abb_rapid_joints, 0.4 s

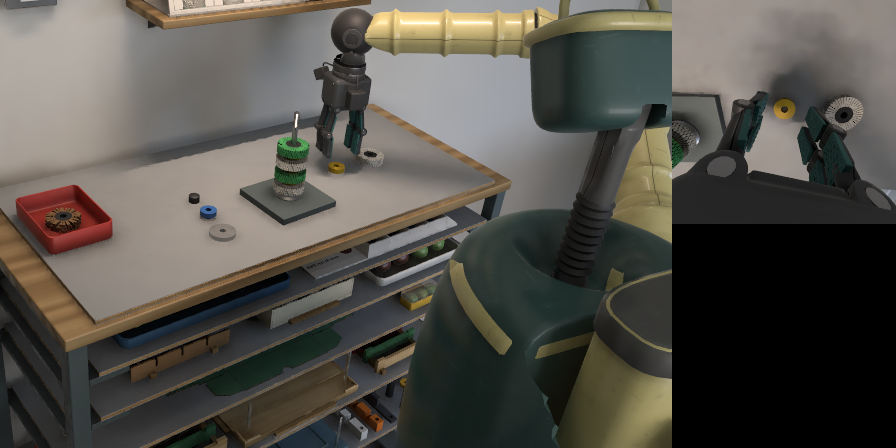R joints 122 31 66 96 -64 -82 57, 761 -84 69, 0 0 -100, 0 -100 0, 52. Torso joints 455. Camera -475 658 756, 73 -45 -52, -46 -88 12
MoveAbsJ [122.0,31.2,65.5,95.7,-63.7,-81.7,56.7], vmax, fine, tool0;
g_MoveTo 51.6;
Set_torso [455.0];

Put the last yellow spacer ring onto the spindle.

MoveAbsJ [121.1,31.5,65.1,96.5,-64.7,-80.4,57.3], vmax, fine, tool0;
Set_torso [455.9];
